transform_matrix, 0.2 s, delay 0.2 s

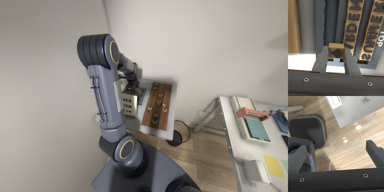R 296 -419 1235, 0 0 -100, 0 -100 0, 110. L 393 404 878, 0 0 -100, 92 38 0, 27. Base. Head 36 52. Camera 32 44 1483, 50 36 -79, 59 -81 0
right matrix: 1.000 0.000 -0.002 0.296 0.000 -1.000 0.002 -0.419 -0.002 -0.002 -1.000 1.235; gripper: 0.110
left matrix: -0.380 0.925 -0.003 0.393 0.925 0.380 -0.002 0.404 -0.001 -0.003 -1.000 0.878; gripper: 0.027
base: 0.000 0.000 0.000
head: 0.630 0.907

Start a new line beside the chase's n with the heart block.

right matrix: 1.000 0.000 -0.001 0.296 0.000 -1.000 0.001 -0.419 -0.001 -0.001 -1.000 1.234
left matrix: -0.373 0.928 -0.004 0.359 0.928 0.373 -0.002 0.459 0.000 -0.005 -1.000 0.872; gripper: 0.022
head: 0.628 0.907
